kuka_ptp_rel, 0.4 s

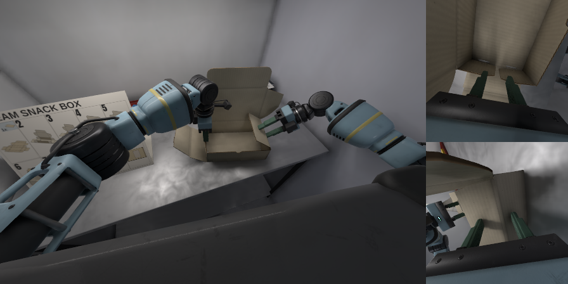R joints 65 60 -47 85 117 -69 15, 516 -304 95, 11 77 -63, -9 -62 -78, 60. L joints 98 -5 -79 57 71 -92 -38, 551 -58 90, 1 0 -100, -99 14 0, 41. Torso joints 440. Base. Head -11 53. Camera 166 -14 544, 59 -12 -80, -19 -98 0

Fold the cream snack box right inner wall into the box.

R: PTP_REL {A1 -0.49, A2 -0.12, A3 -0.27, A4 -0.80, A5 1.07, A6 0.56, A7 -1.57}
R: GRIP(59.7)
L: PTP_REL {A1 0.08, A2 -0.01, A3 0.02, A4 0.03, A5 0.01, A6 -0.05, A7 0.03}
L: GRIP(42.4)
